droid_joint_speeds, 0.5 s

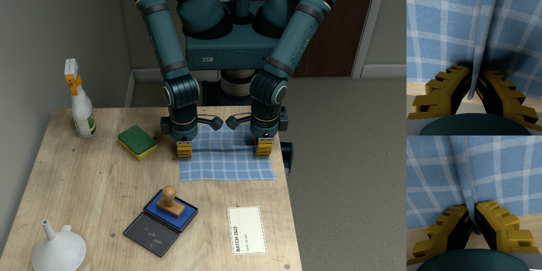R joints 4 47 4 94 -35 44 -66, 590 -183 14, 0 0 -100, 100 3 0, 1. L joints -10 55 7 90 -36 46 -46, 584 19 13, 1 0 -100, -100 -3 -1, 7. Torso joints 131. Camera 1406 -123 866, -71 -1 -70, 0 100 -2

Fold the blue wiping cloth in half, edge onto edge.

[0.00, -0.01, 0.00, 0.00, 0.00, 0.01, 0.00, 0.99, 0.00, -0.01, 0.00, 0.00, 0.00, 0.01, 0.00, 0.91, 0.000]
